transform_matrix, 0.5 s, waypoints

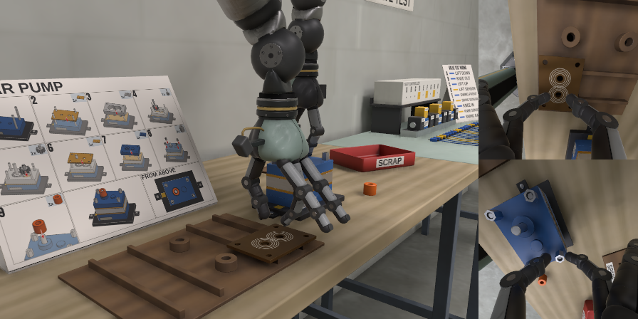R 474 -43 115, 0 0 -100, 95 -32 0, 21, tips 0 -20 145, 23 103 129, 0 19 147, -23 100 131. L 343 230 66, 0 0 -100, 100 -1 0, 23, tips 0 21 145, 23 -103 129, 0 -20 146, -23 -103 129. Base. Camera -32 737 287, 65 -73 -21, -75 -66 -1
right matrix: 0.320 0.947 0.000 0.474 0.947 -0.320 -0.003 -0.043 -0.002 0.001 -1.000 0.115; gripper: 0.021; thumb: 0.000 -0.020 0.145; index: 0.023 0.103 0.129; middle: 0.000 0.019 0.147; ring: -0.023 0.100 0.131
left matrix: 0.009 1.000 0.003 0.343 1.000 -0.009 0.004 0.230 0.004 0.003 -1.000 0.066; gripper: 0.023; thumb: 0.000 0.021 0.145; index: 0.023 -0.103 0.129; middle: 0.000 -0.020 0.146; ring: -0.023 -0.103 0.129
base: 0.000 0.000 0.000

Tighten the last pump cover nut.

right matrix: 0.318 0.948 -0.001 0.474 0.948 -0.318 -0.002 -0.043 -0.003 0.000 -1.000 0.114; gripper: 0.004; thumb: 0.000 -0.013 0.145; index: 0.023 0.106 0.126; middle: 0.000 0.008 0.143; ring: -0.023 0.103 0.129
left matrix: 0.010 1.000 0.003 0.343 1.000 -0.010 0.005 0.229 0.005 0.003 -1.000 0.066; ring: -0.023 -0.104 0.128
